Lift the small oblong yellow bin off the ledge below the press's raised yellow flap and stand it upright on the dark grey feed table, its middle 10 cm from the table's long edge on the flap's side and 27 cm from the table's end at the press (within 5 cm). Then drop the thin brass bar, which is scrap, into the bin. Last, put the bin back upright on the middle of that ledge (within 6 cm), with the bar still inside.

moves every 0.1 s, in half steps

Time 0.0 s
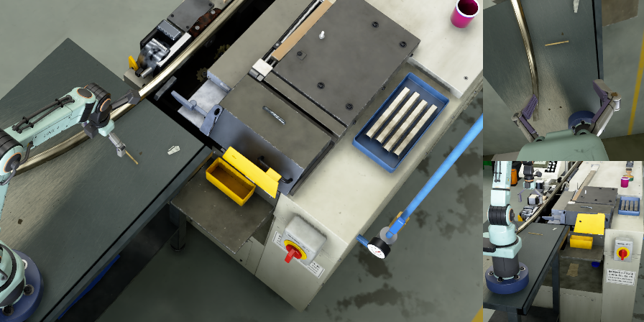C567 R457914427500600500578500437092e423827381

R500500500500500500460
R504500500500500500460
R510502496501500498460
R519502490503500499460
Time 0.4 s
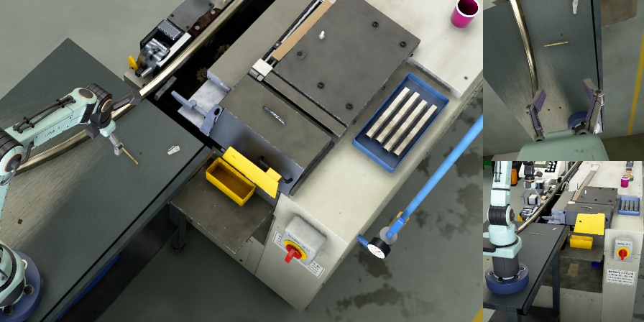C567 R459914426500600500578500437057e423827381

R528504485503500497471
R538504481506500496500
R548508476507500494500
R561510473510500491500
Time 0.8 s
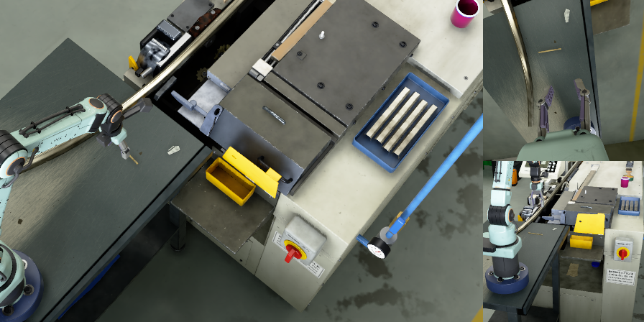C567 R466915422503600504578500437039e425827380

R571514468513500490500
R579518465515500489500
R583524465517500485500
R588530464519500484500
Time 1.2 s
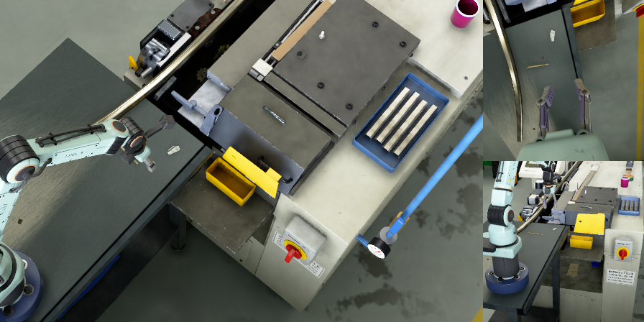C567 R481919416511598514578500437039e430829379

R589534467520500482500
R591538468523500481500
R589542471523500481500
R588546473523500481500
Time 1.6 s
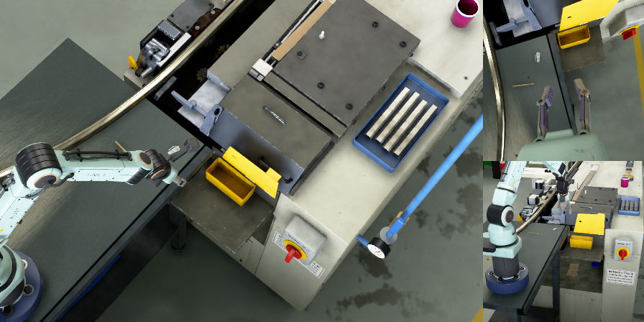C567 R498926411522594528578500437039e439833377

R587548477523500479500
R585552482523500479500
R584558491523500481500
R579564497522500483500
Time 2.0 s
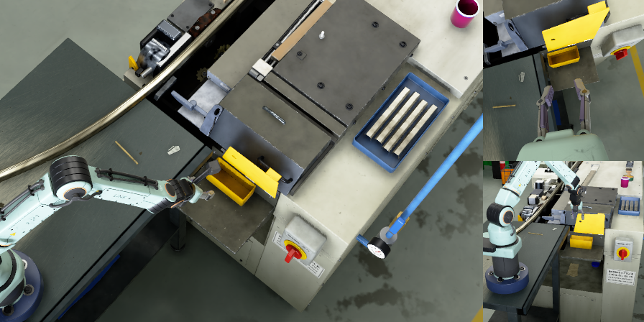C567 R514936408533585541578500437039e452842376

R574568499522500483500
R568572504520500482500
R563576508517500483500
R556576516516500487500
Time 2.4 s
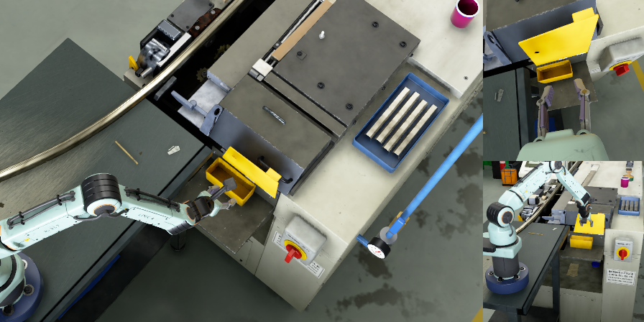C567 R526950408541576551578500437039e464858374

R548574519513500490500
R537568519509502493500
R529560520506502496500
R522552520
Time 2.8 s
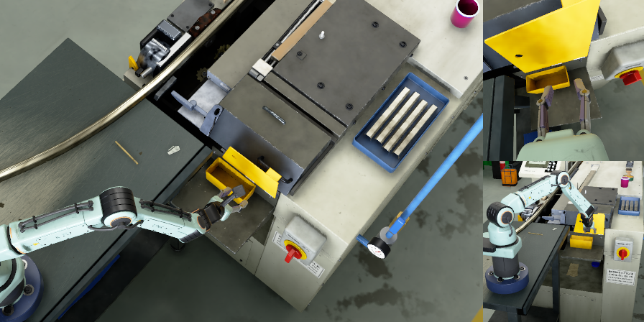C567 R533962412544571555577500437039e471873374

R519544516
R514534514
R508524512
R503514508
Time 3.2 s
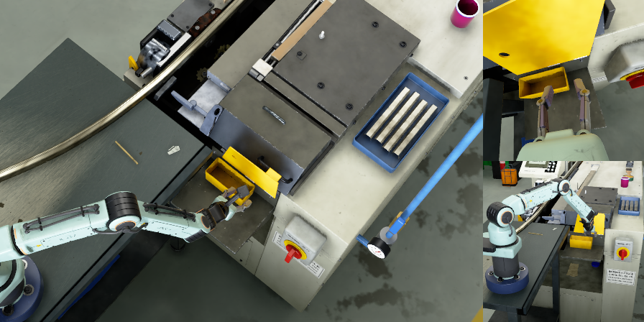C567 R536968414545571555577500437039e472882374

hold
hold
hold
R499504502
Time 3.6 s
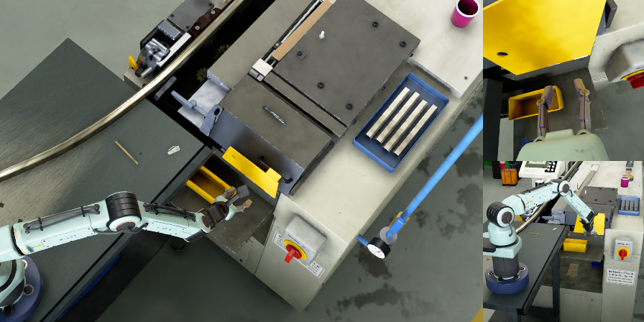C567 R536969414545571555577500437039e472883374

R496506505497498501500
R493510506495498502500
R491514507493498506500
R490520509490500509500
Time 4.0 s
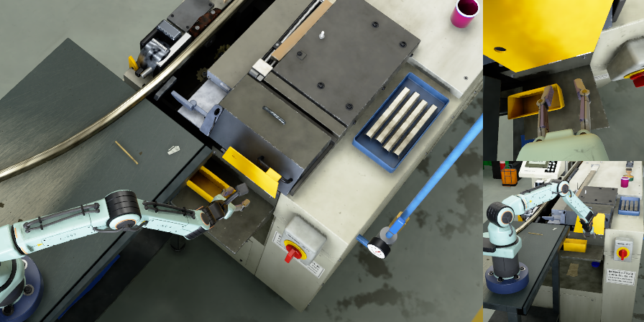C567 R535971415542574553578500437039e472883376

R489524511487498512500
R490526509484498513500
R491528507481498514500
R493528506484500513500
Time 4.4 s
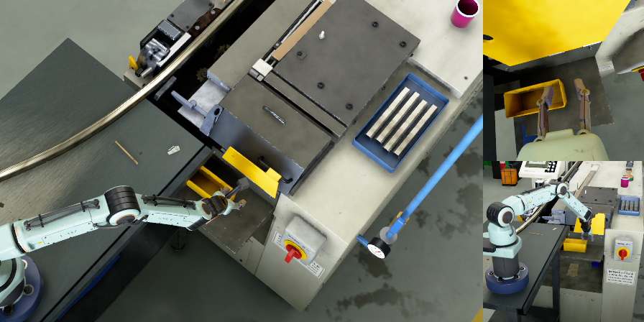C567 R533976417535582545579500438039e471886379

R495530507485498511500
R496530505490500509500
R498528506493498506500
R499524504497500503500
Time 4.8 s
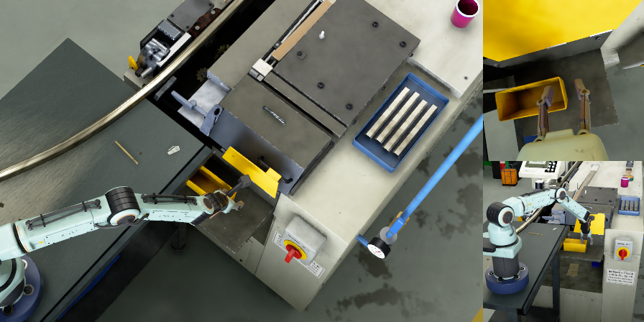C567 R532981418531586540579500439039e471892380

R501522503
R501518503
R501512503
R501506503
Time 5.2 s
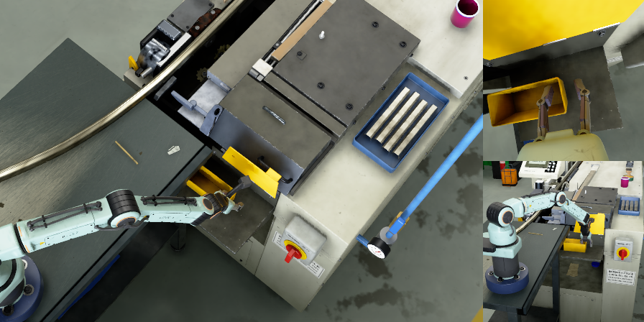C567 R532984419531587540579500439039e470896380

hold
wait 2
R500500500500500500461
hold
hold
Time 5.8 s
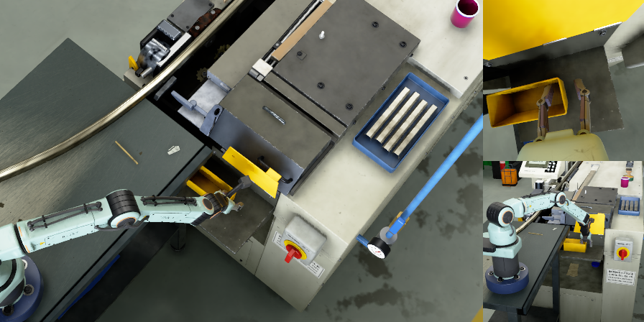C567 R532985419530587540579500439038e470896381

hold
hold
hold
hold
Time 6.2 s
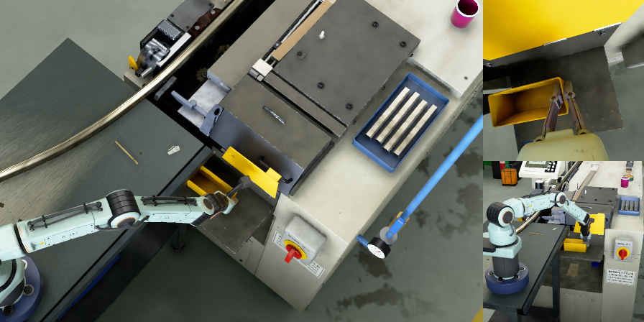C567 R532984419530587540579501439002e470896380

hold
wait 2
R501496498
R502492494
R507484488
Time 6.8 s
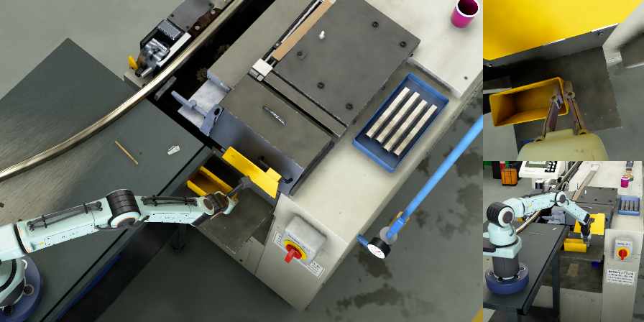C567 R533984418531587540579500439002e471896380

R515480480502500501500
R522482472
R527486466501500503500
R523484464501500503500
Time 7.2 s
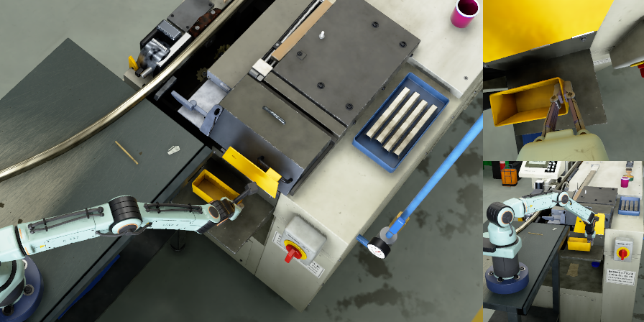C567 R537981413530587540579501439002e472895377

R518478466501500503500
R509470471
R503468475501500503500
R498472484
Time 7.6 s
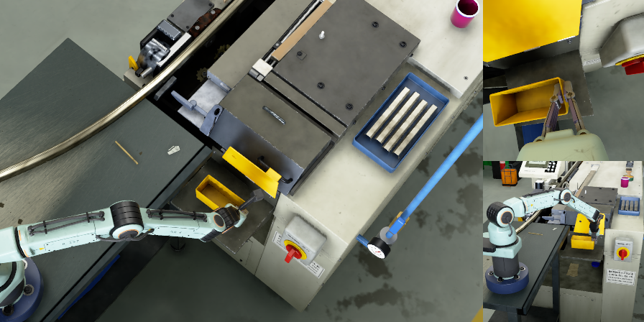C567 R538975408529587541579503439002e473892373

R497480490
R498490495
hold
R498500499502500501500
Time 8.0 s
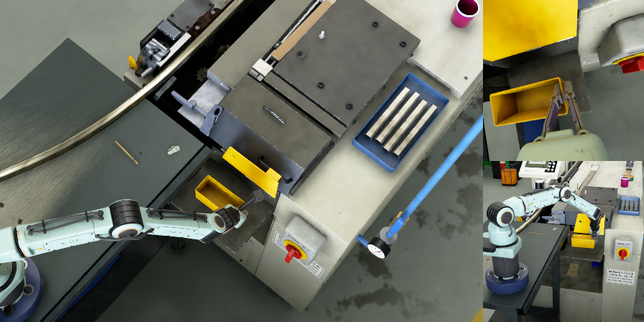C567 R538973407528587541579503439002e473888372

hold
R500500500
R500498500
R499492497
R497484497
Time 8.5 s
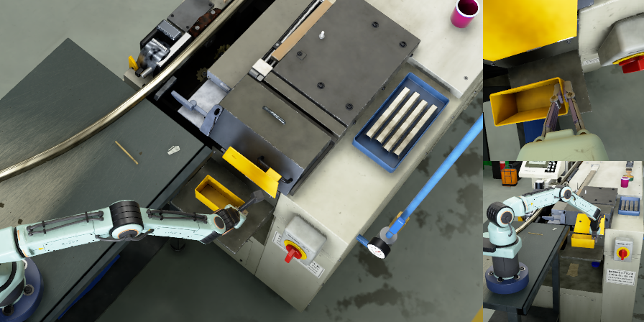C567 R538973407528587542579504439002e473888372

R496474494
R493466491
R490454487
R489444485
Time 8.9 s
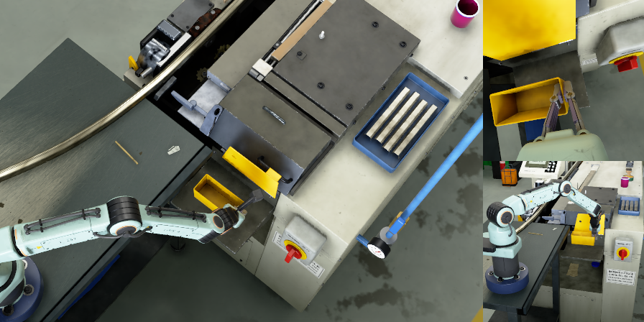C567 R536967405528586542579504439002e473881372

R483432483
R475426481
R463422481500498500500
R451424482500496500500
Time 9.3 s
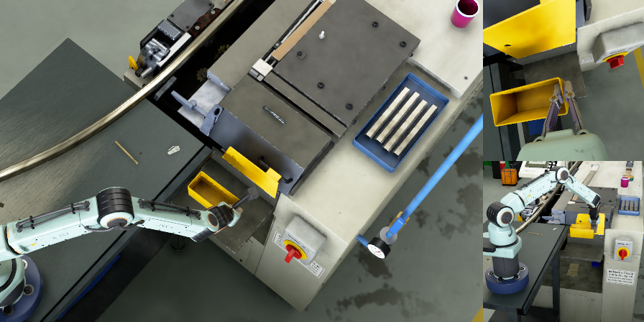C567 R532954402528586542579504439002e469866371

R437430485500494500500
R426442492499492502500
R416456499499490502500
R410466503500490500500
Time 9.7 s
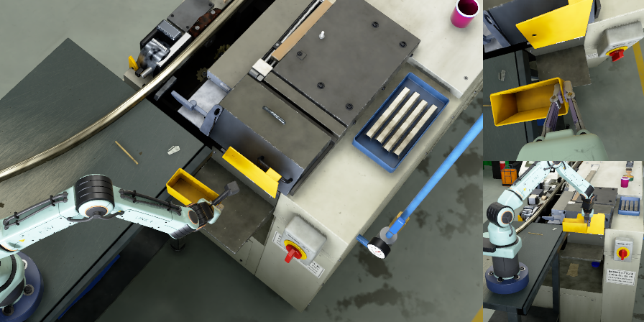C567 R519942399527586543582503442002e461851371

R407478506500490500500
R406488508498492499500
R405498507497492501500
R403504506499490502500
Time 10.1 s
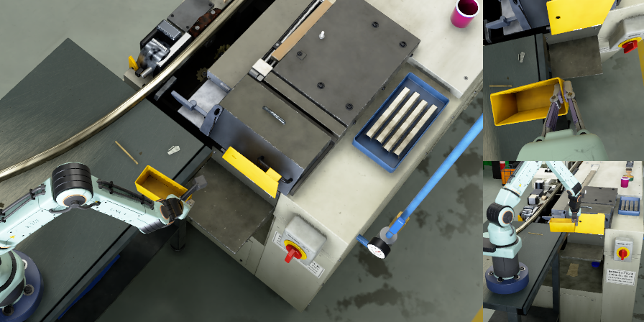C567 R502939401525587544585502447002e452841373

R403506504500490500500
R403510504500490500500
R410516505500492500500
R415524507
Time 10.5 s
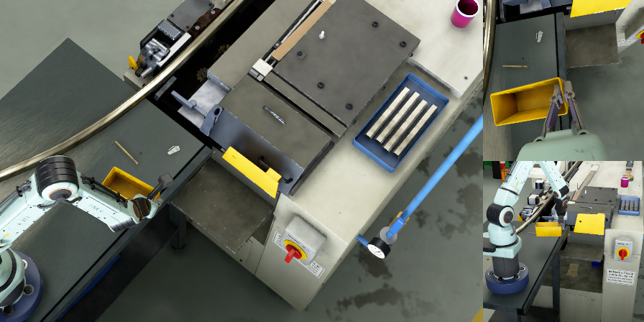C567 R484941401522587545588502452002e447837374

R426530507500496500500
R438536505500496500500
R455538505
R470538505499498502500
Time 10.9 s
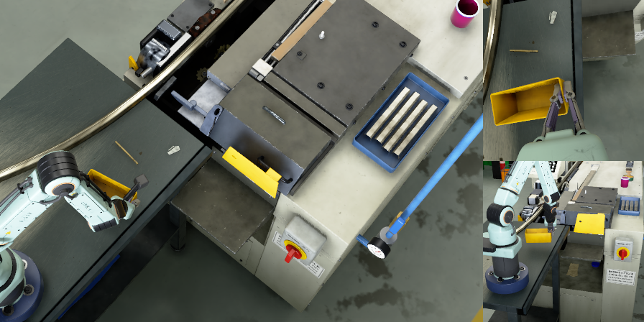C567 R472948402522586545589502454002e448839377

R481532503
R491524501
R496512499
hold
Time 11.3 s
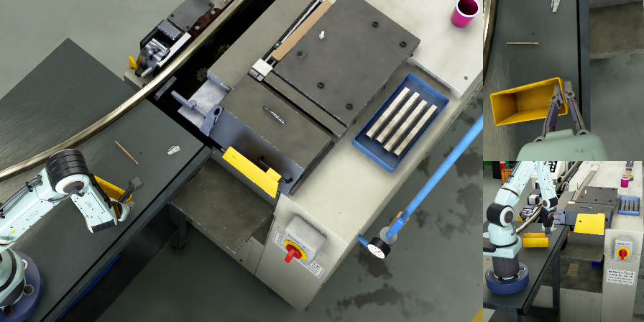C567 R469952403521587545589502455002e451843379

R500500500
hold
hold
R500502500
R500506500
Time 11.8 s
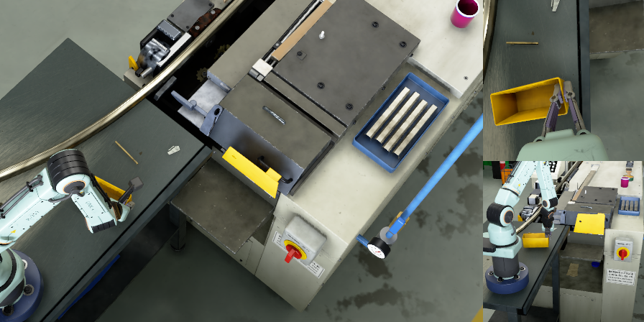C567 R469953403521587545589502455002e451843379

R500510500
R500510500
R500508500
R500506500
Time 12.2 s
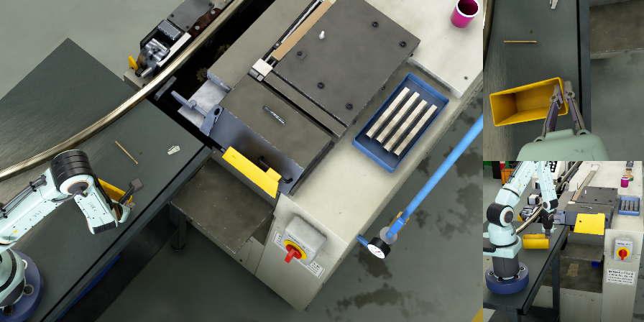C567 R469954403521587545589502454002e452845379

R498506499
hold
R500500500
hold
R500500500
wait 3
R500500500500500500525
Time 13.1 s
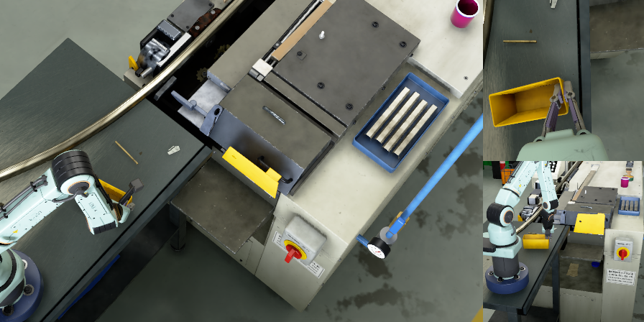C567 R469955403521587545589503454002e452845380

R498500499
hold
hold
hold
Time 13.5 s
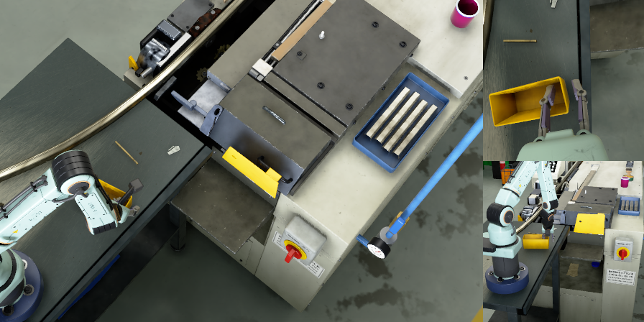C567 R469955403521587545589503454031e453845380

hold
R500498500
R500494500
R500490500
R500488500
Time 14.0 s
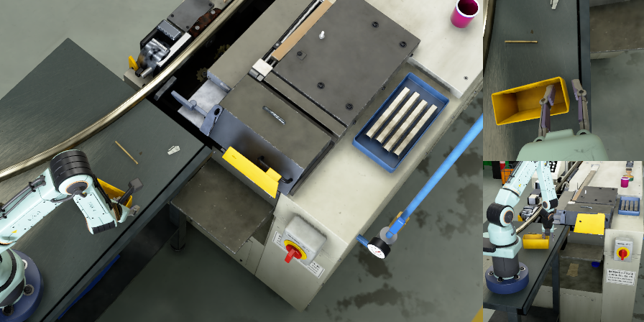C567 R469953403521587545589503454031e452844379

R500484500
R500480500
R500476500
R499472502
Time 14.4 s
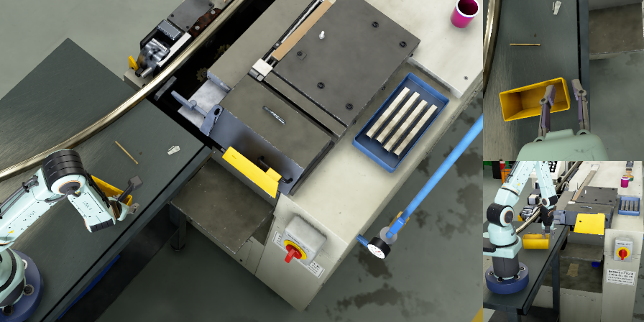C567 R469950403521587545589503454031e449841378

R499470504498496499500
R497470507496492499500
R497468512494488498500
R497464518493482497500
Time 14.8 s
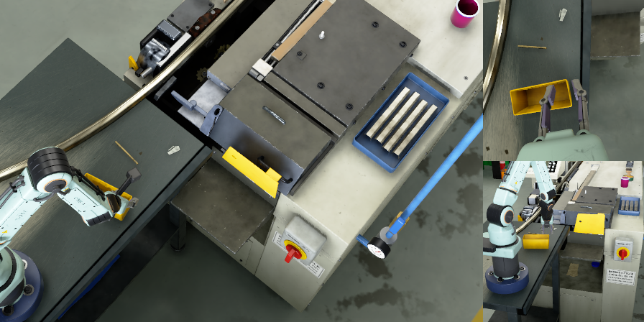C567 R469944404519588544591500459031e444836377

R499464523490478498500
R500466528488474497500
R498470532487472499500
R497472535486470498500
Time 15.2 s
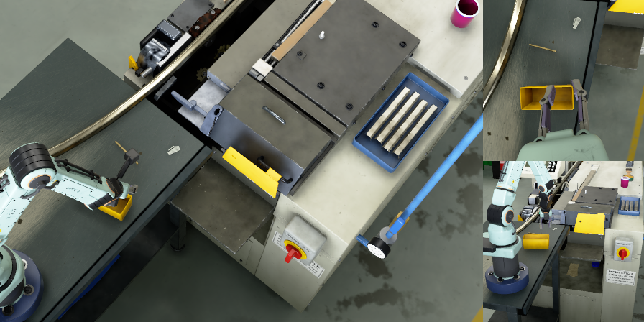C567 R468937409513591540597497475031e437831377

R498478538486468497500
R497484540484466496500
R498490542484464496500
R498494542484464498500
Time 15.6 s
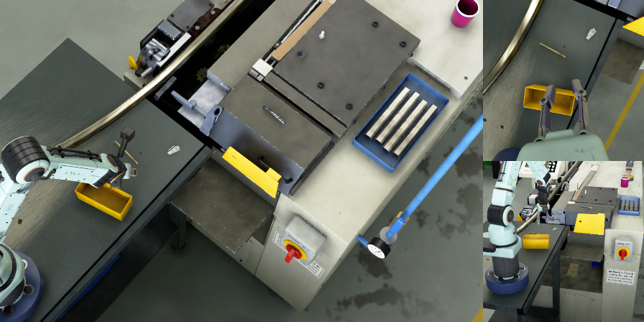C567 R468934417507594533600493498031e434831379

R498496542484464498500
R496498542484464498500
R498500542484462498500
R501504541484462496500
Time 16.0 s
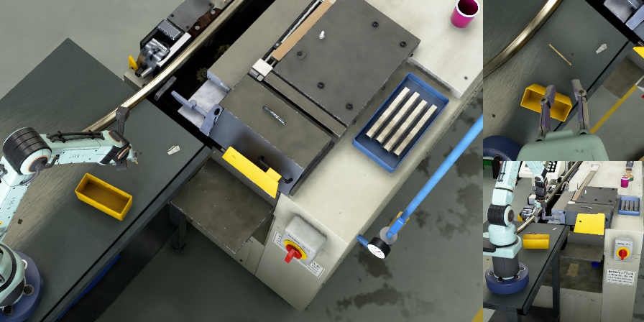C567 R467934425501597524597493523031e434833384

R501506541484464496500
R501510539484464496500
R500514539484466498500
R500520537484466498500
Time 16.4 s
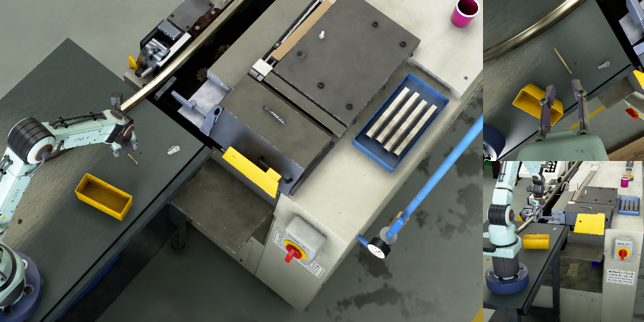C567 R467936432499599513589495545031e434837391

R499526534486468497500
R499530530488470497500
R498532525490476498500
R498532521490478498500
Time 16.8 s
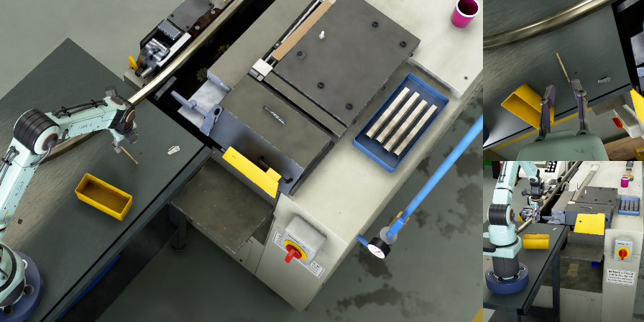C567 R467942438499600505579498561031e435844399

R498532516493482497500
R497530512494484498500
R499526508494488498500
R501522507496490499500
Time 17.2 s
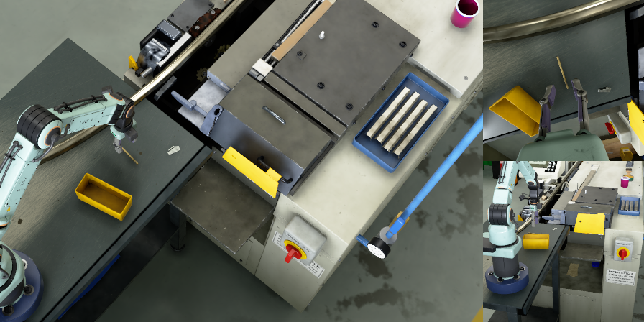C567 R467947440500600501573499569031e435849403

R501518503
R502514501498498499500
R500510500
R499508502
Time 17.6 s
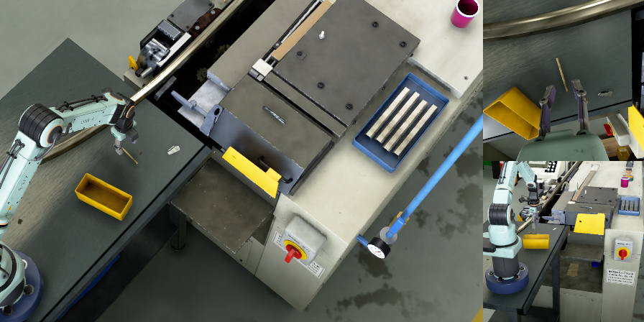C567 R467950440500600500572500570031e435851405

hold
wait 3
R500502500
R500504500
R500508500
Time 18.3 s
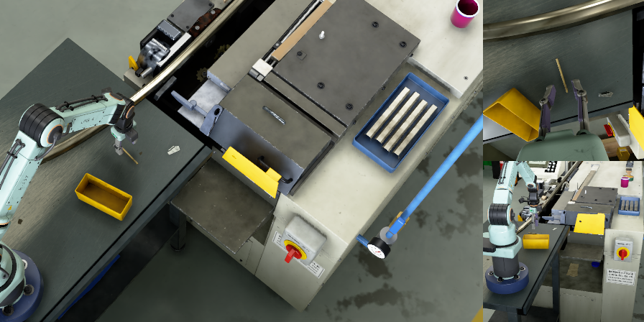C567 R467951441500600500572500570031e435852406

R500512500
R500514500
R499514502
R499512502
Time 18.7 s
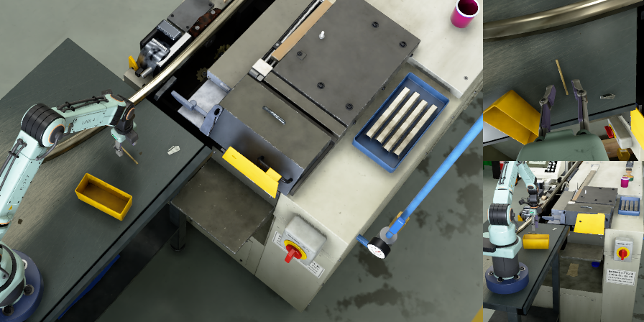C567 R467953441500600500572500570031e436853406

R499512502
R500512500
R500512500
R502512501
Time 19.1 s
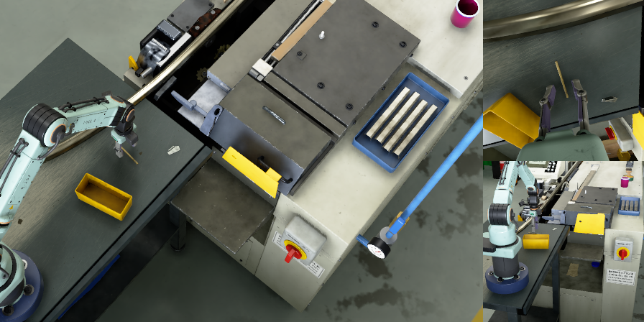C567 R467955441500600500572500570031e436855407

R502512501
R500512500
R500514500
R500514500
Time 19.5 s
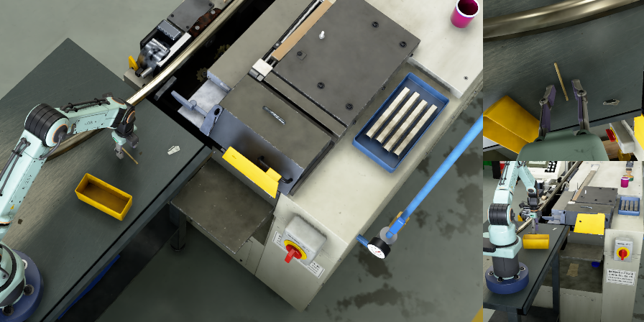C567 R467958441500600500572500570031e437856408

R500510500
R500506500
hold
hold
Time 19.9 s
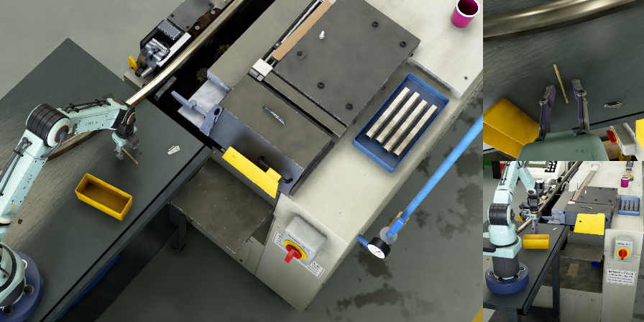C567 R467959441500600500572500570031e437857408

hold
R498502499
hold
R496504499
R498504499
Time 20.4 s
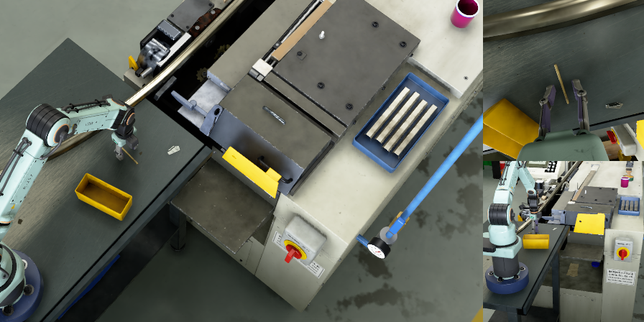C567 R467960441500600500572500570031e437858408

R500506500
hold
R500500500
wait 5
R500500500500500500469
hold
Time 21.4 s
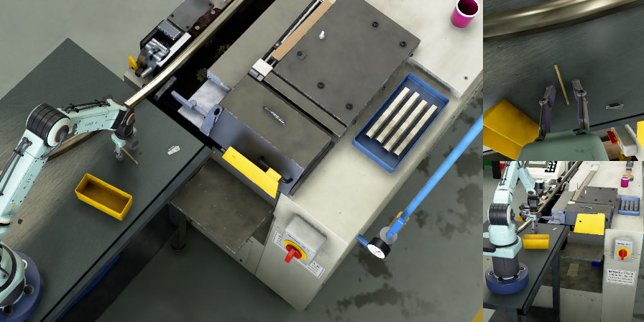C567 R467960441500600500572500570031e437858409

hold
hold
hold
hold
